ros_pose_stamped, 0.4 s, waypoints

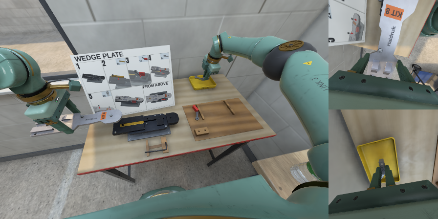R 677 -366 66, 17 -3 -99, -99 -2 -17, 12. L 418 278 143, 0 0 -100, -100 -2 0, 74. Base. Head -10 52. Camera 151 -13 480, 61 -11 -79, -17 -98 0
right_pose: {position: {x: 0.6769, y: -0.3655, z: 0.0663}, orientation: {x: -0.710, y: 0.699, z: -0.071, w: 0.047}}
right_gripper: {position: 0.0117}
left_pose: {position: {x: 0.4175, y: 0.2779, z: 0.1426}, orientation: {x: 0.713, y: -0.701, z: -0.001, w: 0.000}}
left_gripper: {position: 0.0739}
base: {forward: 0.0000, left: 0.0000, turn_left: 0.000}
head: {pan: -0.174, tilt: 0.907}

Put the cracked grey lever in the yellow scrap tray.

right_pose: {position: {x: 0.6786, y: -0.3665, z: 0.0364}, orientation: {x: -0.709, y: 0.699, z: -0.074, w: 0.049}}
right_gripper: {position: 0.0004}
left_pose: {position: {x: 0.4172, y: 0.2778, z: 0.1438}, orientation: {x: 0.713, y: -0.701, z: -0.001, w: 0.000}}
left_gripper: {position: 0.0640}
base: {forward: 0.0002, left: -0.0001, turn_left: 0.000}
head: {pan: -0.172, tilt: 0.904}
